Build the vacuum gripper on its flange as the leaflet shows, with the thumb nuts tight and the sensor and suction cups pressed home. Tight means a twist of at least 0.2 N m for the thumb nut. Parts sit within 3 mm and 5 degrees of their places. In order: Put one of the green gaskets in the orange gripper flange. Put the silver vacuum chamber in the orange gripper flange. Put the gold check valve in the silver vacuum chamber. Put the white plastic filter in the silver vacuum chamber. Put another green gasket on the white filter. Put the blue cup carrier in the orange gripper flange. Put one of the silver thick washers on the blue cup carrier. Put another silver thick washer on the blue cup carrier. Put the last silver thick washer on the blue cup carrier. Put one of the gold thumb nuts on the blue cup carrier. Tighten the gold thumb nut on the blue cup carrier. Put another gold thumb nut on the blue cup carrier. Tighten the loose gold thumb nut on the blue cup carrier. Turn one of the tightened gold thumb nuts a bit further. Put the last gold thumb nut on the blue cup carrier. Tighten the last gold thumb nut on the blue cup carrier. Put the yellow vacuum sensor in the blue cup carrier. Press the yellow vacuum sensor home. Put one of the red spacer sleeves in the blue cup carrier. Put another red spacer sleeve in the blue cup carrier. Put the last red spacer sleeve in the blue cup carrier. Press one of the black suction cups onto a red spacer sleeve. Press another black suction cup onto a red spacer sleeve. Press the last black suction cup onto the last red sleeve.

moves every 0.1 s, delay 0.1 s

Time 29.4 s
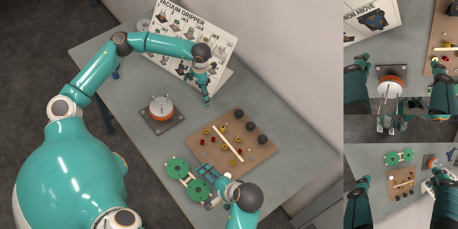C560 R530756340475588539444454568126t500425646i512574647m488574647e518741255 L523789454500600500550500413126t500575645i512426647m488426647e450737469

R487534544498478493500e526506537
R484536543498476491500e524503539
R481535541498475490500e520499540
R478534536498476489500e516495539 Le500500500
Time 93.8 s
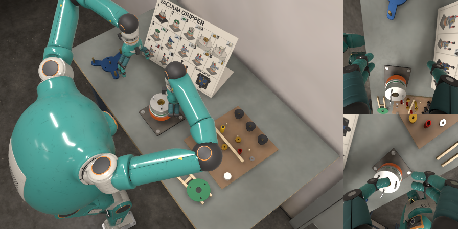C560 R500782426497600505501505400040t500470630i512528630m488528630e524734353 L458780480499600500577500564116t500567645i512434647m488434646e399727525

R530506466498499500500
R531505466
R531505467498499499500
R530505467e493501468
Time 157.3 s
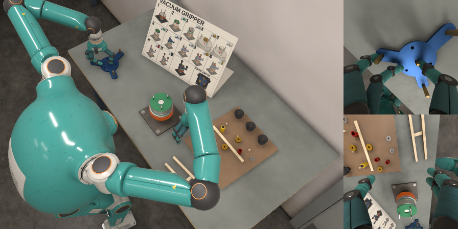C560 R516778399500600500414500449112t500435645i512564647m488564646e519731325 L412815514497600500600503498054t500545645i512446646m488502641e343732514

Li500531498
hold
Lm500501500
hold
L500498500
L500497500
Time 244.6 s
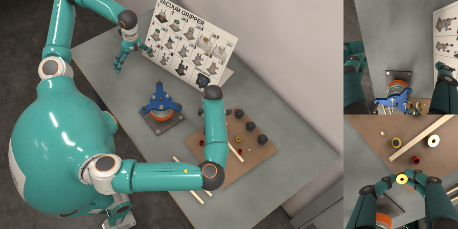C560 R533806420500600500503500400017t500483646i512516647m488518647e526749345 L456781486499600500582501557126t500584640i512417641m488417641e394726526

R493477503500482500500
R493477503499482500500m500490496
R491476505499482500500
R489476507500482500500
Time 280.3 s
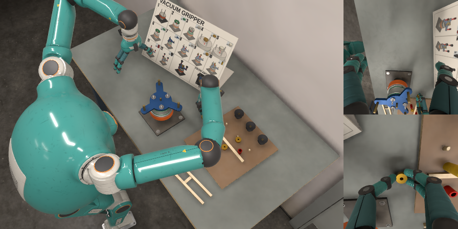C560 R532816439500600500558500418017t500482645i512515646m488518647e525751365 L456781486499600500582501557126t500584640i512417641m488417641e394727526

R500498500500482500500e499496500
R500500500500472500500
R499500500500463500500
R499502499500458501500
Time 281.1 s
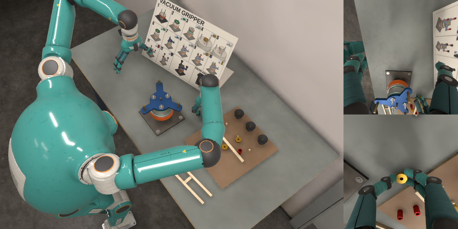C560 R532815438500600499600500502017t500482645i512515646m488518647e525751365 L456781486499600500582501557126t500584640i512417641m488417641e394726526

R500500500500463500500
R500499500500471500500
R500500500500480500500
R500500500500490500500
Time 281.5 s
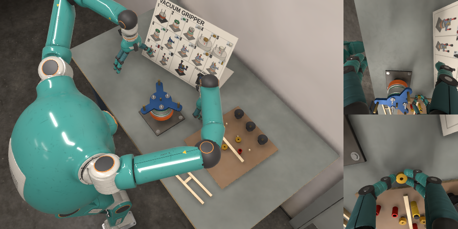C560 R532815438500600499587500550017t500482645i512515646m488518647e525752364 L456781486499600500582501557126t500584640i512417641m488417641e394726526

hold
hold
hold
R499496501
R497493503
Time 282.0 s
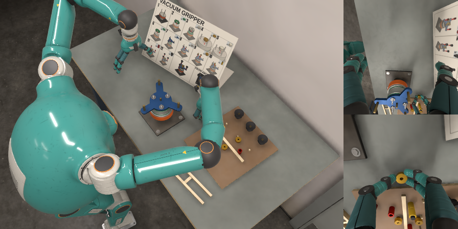C560 R532816438500600499584500554017t500482645i512515646m488518647e525752364 L456781486499600500582501557126t500584640i512417641m488417641e394726526

R495489505
R495488506
R495487507
R495487507
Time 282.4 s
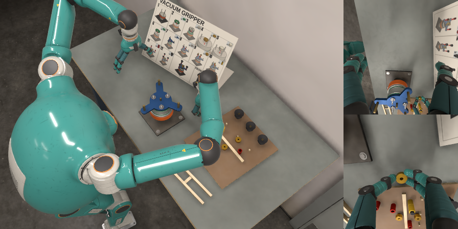C560 R530811440500600499584500554017t500482645i512515646m488518647e525750366 L456781486499600500582501557126t500584640i512417641m488417641e394726526

R494486507
R494487506501500500500t500509497m500489496e498490504
R494487506
R494487506
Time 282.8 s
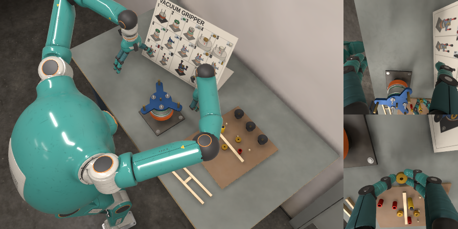C560 R528805443500600500584500554017t500482645i512515646m488517647e524747368 L456781486499600500582501557126t500584640i512417641m488417641e394726526

R493487506
R493487506
R493487505
R492487505
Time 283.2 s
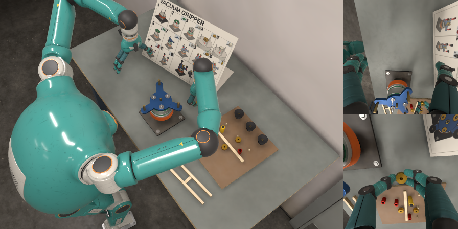C560 R525800446500600500584500554017t500482646i512515646m488517646e523743371 L456781486499600500582501557126t500584640i512417641m488417641e394726526

R492487506
R492488506
R492488505
R491487505
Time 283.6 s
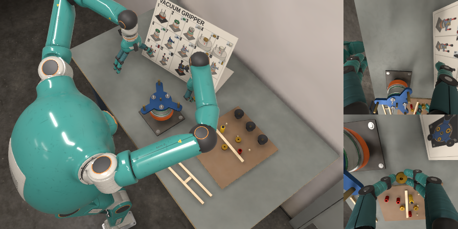C560 R522795448500600500584500554017t500482646i512515646m488517646e522741373 L456781486499600500582501557126t500584640i512417641m488417641e394726526

R491487505
R492488505
R492488505
R492488505
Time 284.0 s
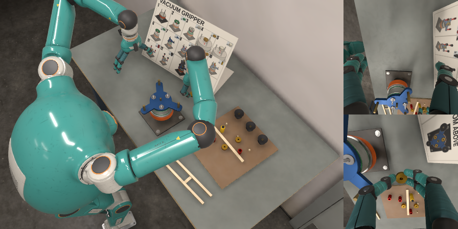C560 R518789450500600500584500554017t500482646i512515646m488517646e520738376 L456781486499600500582501557126t500584640i512417641m488417641e394726526

R491488505
R491487505
R491488504
R490489503
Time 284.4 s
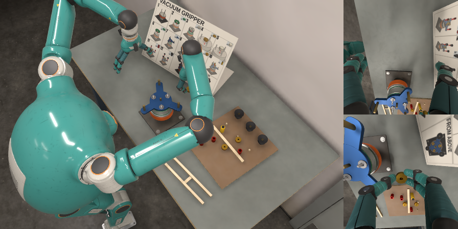C560 R514783452500600500584500554017t500482646i512515646m488517646e519735378 L456781486499600500582501557126t500584640i512417641m488417641e394726526

R488489502
R487490501
R486492499
R486493497
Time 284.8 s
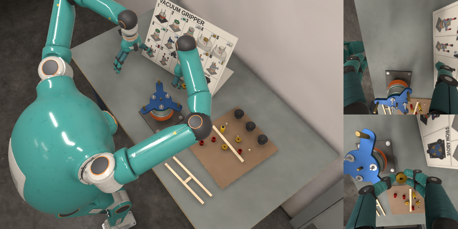C560 R509779453500600500584500554017t500482646i512515646m488517646e517733380 L456781486499600500582501557126t500584640i512417641m488417641e394726526

R486495495
R487496494
R486496494
R486496494
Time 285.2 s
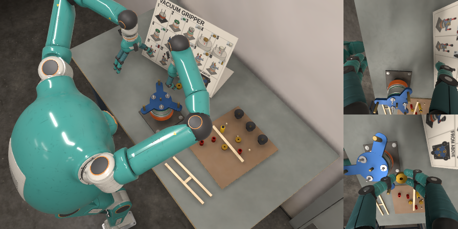C560 R503777451500600500584499554017t500482646i512515646m488517646e517731379 L456781486499600500582501557126t500584640i512417641m488417641e394726526

R486497494
R486498493
R485499493e499495497
R486500494 Le499500500
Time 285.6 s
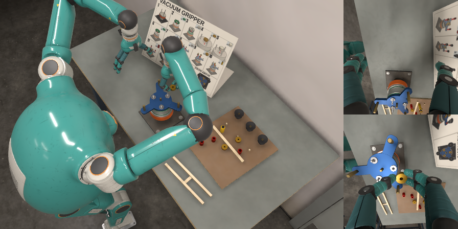C560 R497776448500600500584500554017t500482646i512515646m488517646e517730378 L456781486499600499582501557126t500584640i512417641m488417641e394726526

R489504496e500498498
R493511496499500501500 Le501505501
R495502498
R498509498
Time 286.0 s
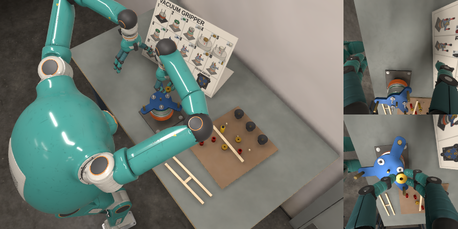C560 R493776447501600501584499555017t500482646i512515646m488517646e517729377 L456780486500600500582500557126t500584640i512417641m488417641e393725526

R500500500e499496499
R500502500
hold
hold
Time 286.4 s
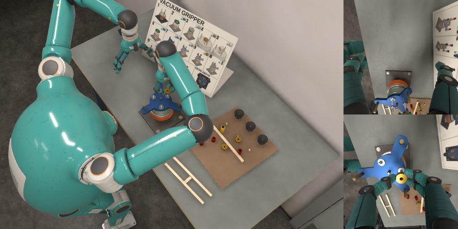C560 R492779446500600500584500555017t500482646i512515646m488517646e518730377 L456781486499600500582501557126t500584640i512417641m488417641e393726526

R500501501
R500503502
R500504502
R500504501
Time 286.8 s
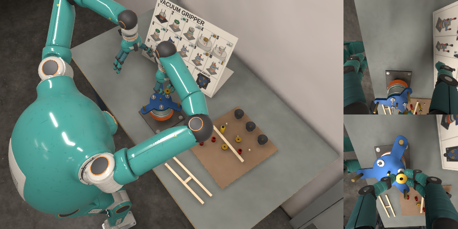C560 R492780447500600500584500555017t500482646i512515646m488517646e518730377 L456781486499600500582501557126t500584640i512417641m488417641e393726526

hold
hold
hold
R499501499
hold
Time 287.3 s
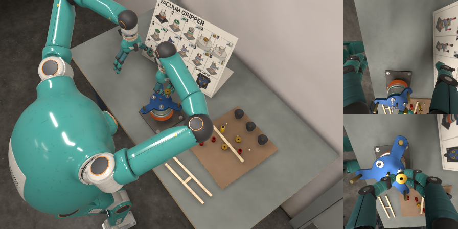C560 R492781447500600500584500555017t500482646i512515646m488517646e518731377 L456781486499600500582501557126t500584640i512417641m488417641e393726526

R500501500
R500501500
R500502500
R500502500
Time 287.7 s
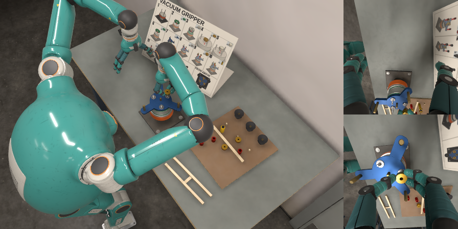C560 R492781447500600500584500555017t500482646i512515646m488517646e518731377 L456781486499600500582501557126t500584640i512417641m488417641e393726526

R500502500
R499502500
hold
hold
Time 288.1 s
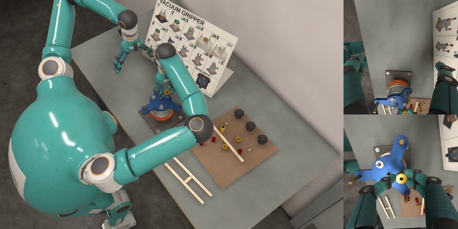C560 R492782447500600500584500554017t500482646i512515646m488517646e518732377 L456781486499600500582501557126t500584640i512417641m488417641e393726526

R500500500
hold
Ri500495499m500488496
R500501500
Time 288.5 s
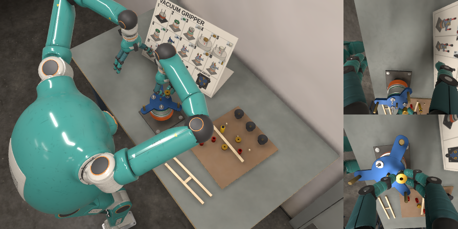C560 R492782447500600500584500555017t500482646i512515646m488517646e518732377 L456781486499600500582501557126t500584640i512417641m488417641e393726526

R500502500
R500502500
R500502500
hold
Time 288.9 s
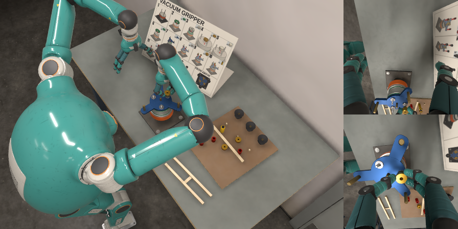C560 R492783447500600500584500555017t500482646i512515646m488517646e518732377 L456781486499600500582501557126t500584640i512417641m488417641e393726526

hold
hold
R500500500500504500500
R500500500500508500500
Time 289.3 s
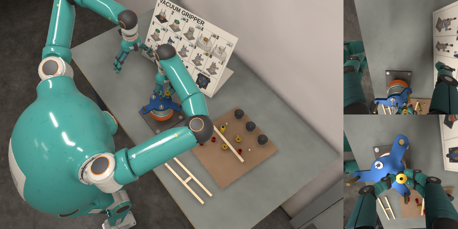C560 R492783447500600500584500554017t500482646i512515646m488517646e518732377 L456781486499600500582501557126t500584640i512417641m488417641e393726526

R500501500500511500500
R499501500500514500500
R499501500500516500500
R500500500500516500500
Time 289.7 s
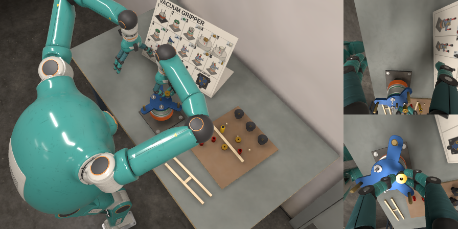C560 R492784447500600500591500540017t500482646i512515646m488517646e518732377 L456781486499600500582501557126t500584640i512417641m488417641e393726526

R500501500500515500500
R499501500500515500500
R499501500500516500500
R499501500500515500500
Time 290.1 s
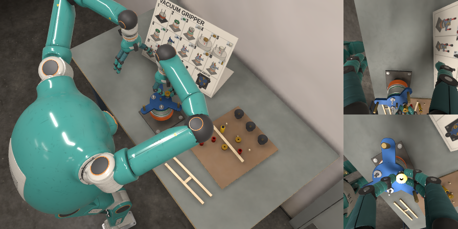C560 R492784447500600500599500515017t500482646i512515647m488517647e518731377 L456781486499600500582501557126t500584640i512417641m488417641e393726526

R499501500500513500500
R499501500500510500500
hold
hold
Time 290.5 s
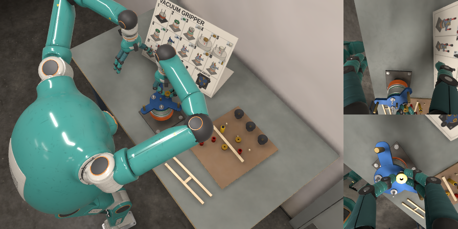C560 R492784447500600500600500499016t500482646i512515647m488517647e518730377 L456781486499600500582501557126t500584640i512417641m488417641e393726526

hold
R499501500500511500500e498495500
R499501500500523500500 Le500501500
R499501500500534501500e498493500
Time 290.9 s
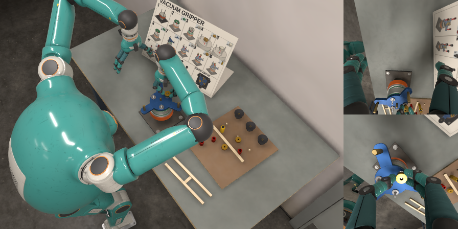C560 R492784447501600500599499486017t500482646i512515647m488517647e517730377 L456781486499600500582501557126t500584640i512417641m488417641e393726526

R499501500500542501500
R500500500500546500500
R499500500500547500500
R499500500500548500500
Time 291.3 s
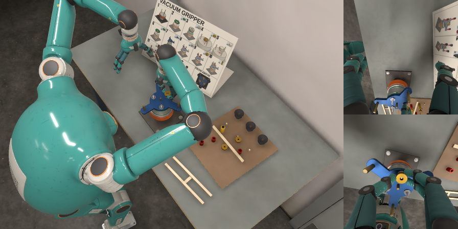C560 R492784447500600500573500431016t500483645i512515647m488517647e517727377 L456781486499600500582501557126t500584640i512417641m488417641e393727526

R499501500500548500500e495489500
R499501500500548500500
R499500500500547500500
R499500500500547501500
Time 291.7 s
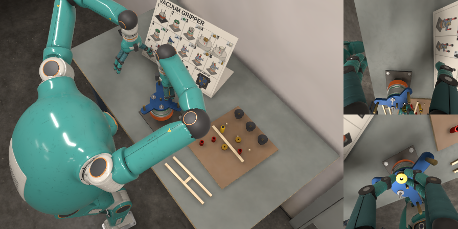C560 R492784447501600500519500402016t500483645i512515647m488517647e515722376 L456781486499600500582501557126t500584640i512417641m488417641e394727526

R499501500500547501500
R499501500500548500500e494488500
R499500500500548500500
R499500501500547500500
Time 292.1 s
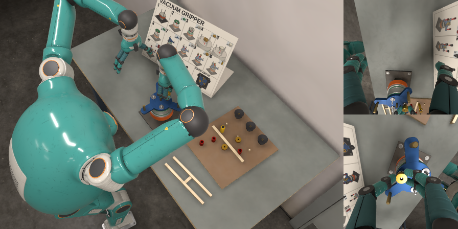C560 R493784447500600499444500417017t500482646i512515647m488517646e513719376 L456781486499600500582501557126t500584640i512417641m488417641e394727526

R499501501500547500500
R499501501500547500500
R499501500500548500500e493487500
R499500500500548500500
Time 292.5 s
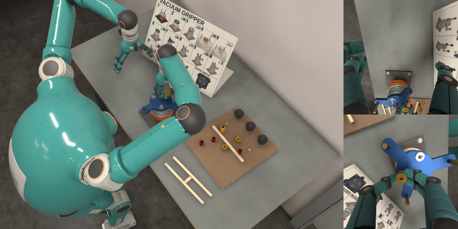C560 R493784447500600499407499464016t500482646i512515647m488517646e511714376 L456781486499600500582501557126t500584640i512417641m488417641e394727526

R499501501500547500500
R499501501500548500500
R499500501500546500500
R500500501500538500500
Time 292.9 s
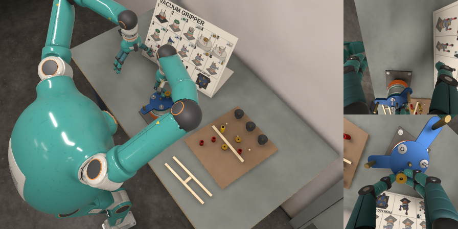C560 R493784447499600499409500542016t500482646i512514647m488517646e508709376 L456781486499600500582501557126t500584640i512417641m488417641e393726526

R500500501500529500500
R500500501500516499500
R500501501500505500500
hold
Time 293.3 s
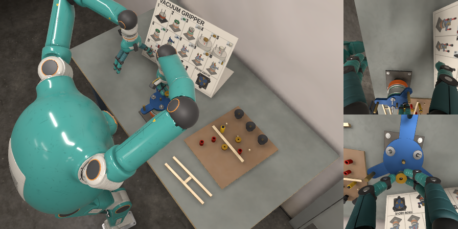C560 R493784446500600499429500570016t500482646i512514646m488516646e505706376 L456781486499600500582501557126t500584640i512417641m488417641e393726526

R500500500501500500500
hold
hold
Rt500507498i500496498m500492497
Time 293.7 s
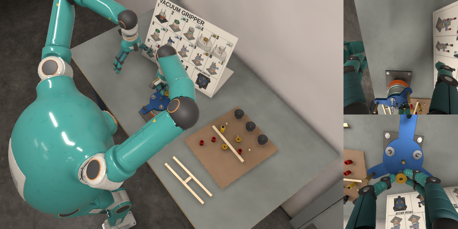C560 R493784446500600500429500571016t500482646i512514646m488516646e505706376 L456781486499600500582501557126t500584640i512417641m488417641e393726526

Rt500502499i500499499m500497499
Rt500499500i500501500m500501500
R501501501t500498500i500502500m500502500
Rt500497500i500504500m500503500
Rt500496500i500505500m500504500
R500500500t500496500i500508500m500504500
Rt500498499i500506500
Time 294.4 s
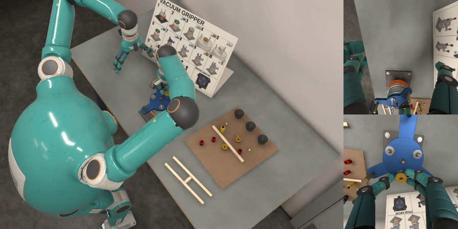C560 R493785447500600500429500571024t500478646i512518646m488520646e505706376 L456781486499600500582501557126t500584640i512417641m488417641e393726526

Ri500503500m500502500
hold
hold
R500498500
R500496500
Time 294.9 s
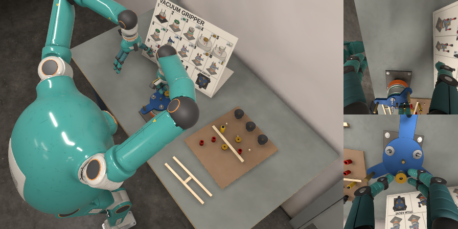C560 R493785447500600500429500571030t500476645i512523646m488523647e505706376 L456781486499600500582501557126t500584640i512417641m488417641e393726526

R500495501
R500495501500498500500
R500497500500487500500
R501499500500473500500e503504500
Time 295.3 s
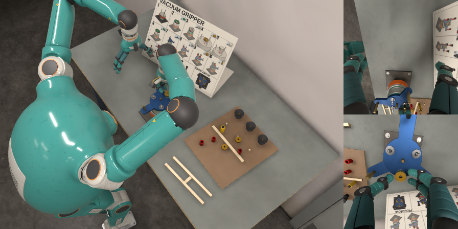C560 R493783447500600500428500570030t500476645i512523646m488523647e505706375 L456781486499600500582501557126t500584640i512417641m488417641e393726526

R501500500500460500500
R500500500500452500500
R500500500500448500500
R500501501500446500500
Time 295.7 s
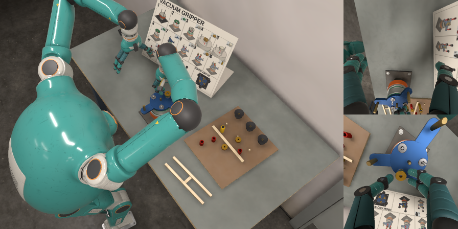C560 R493782447500600500405500532030t500476645i512523646m488523647e508709375 L456781486499600500582501557126t500584640i512417641m488417641e393726526

R500501501500446500500
R500500501500446500500
R500500501500447500500e505509502
R499500501500447500500 Le500503501
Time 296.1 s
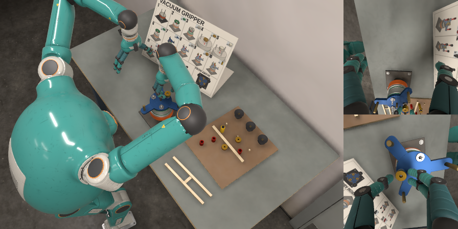C560 R493782447500600500416500446030t500476645i512523646m488523647e512715375 L456781486499600500582501557126t500584640i512417641m488417641e393726526

R499500501500447500500e504510501
R500502500500447500500
R499496501501446499500
R499500499500447500500
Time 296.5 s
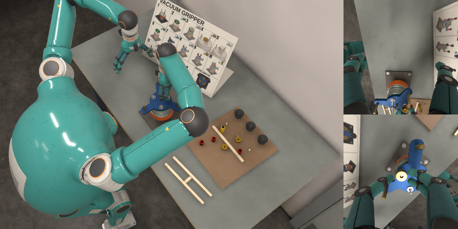C560 R492782448500600500479500402030t500476645i512523646m488523647e514720376 L456781486499600500582501557126t500584640i512417641m488417641e394727526

R499502500500447500500e504510502
R499501500500447500500
R499500500500447500500
R500500499500446500500
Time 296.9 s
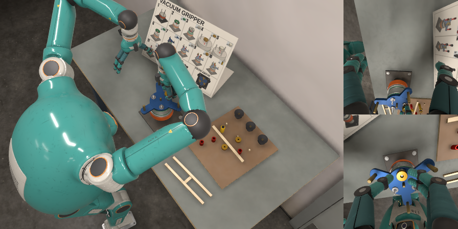C560 R492782447500600500555500417030t500476645i512523646m488523647e516724376 L456781486499600500582501557126t500584640i512417641m488417641e394727526

R500500499500446500500e503508501
R500500499500447500500
R499500500500446500500
R500501499500447500500
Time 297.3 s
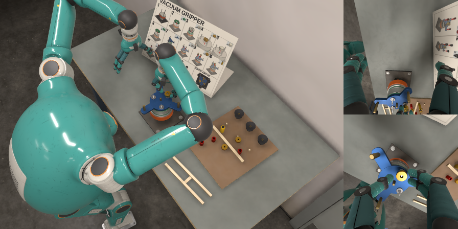C560 R492782447500600500598500481030t500476645i512523646m488523647e517729377 L456781486499600500582501557126t500584640i512417641m488417641e394727526

R500500500500446500500e502507501
R500500499500447500500
R500500499500446500500
R501501499500448500500
